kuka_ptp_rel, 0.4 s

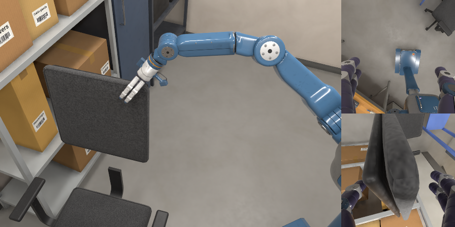R joints 143 45 51 -31 -48 -74, 658 -663 392, 52 -22 -83, 64 74 21, 112, tips 0 -65 146, 12 64 147, -12 64 147. L joints 155 0 44 0 -110 90, 551 225 623, 0 0 -100, 0 -100 0, 126, tips 0 75 145, 12 -74 147, -12 -74 147. Torso joints 844. Camera 894 182 1188, -29 -62 -73, -92 40 3

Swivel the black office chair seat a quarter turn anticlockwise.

R: PTP_REL {A1 3.66, A2 -0.17, A3 1.53, A4 -2.58, A5 -2.03, A6 1.67}
R: GRIP(120.9)
R: SET_thumb({thumb_x 0.0, thumb_y -4.7, thumb_z -0.1})
R: SET_index({index_x 0.0, index_y 4.1, index_z 0.0})
R: SET_middle({middle_x 0.0, middle_y 3.2, middle_z 0.0})
